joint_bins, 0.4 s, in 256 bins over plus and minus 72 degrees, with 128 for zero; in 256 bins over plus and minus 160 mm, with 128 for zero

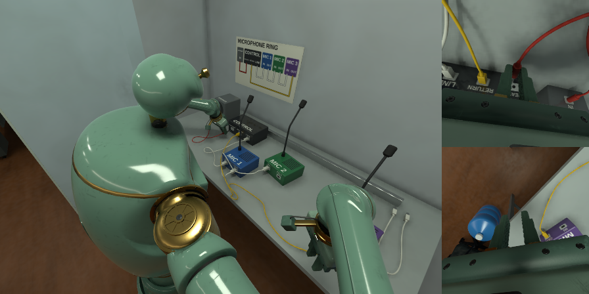R joints 111 83 -92 135 137 -118 114, 348 -337 997, 0 0 -100, 36 93 0, 22. L joints 42 82 -50 106 80 -67 62, 483 485 850, 40 9 -91, -23 97 0, 12. Torso joints 281. Base. Camera 62 -452 1507, 31 74 -60, 92 -40 -2

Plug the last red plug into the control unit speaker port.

128 128 128 128 128 128 128 50 128 127 128 128 126 127 130 0 128 128 128 128
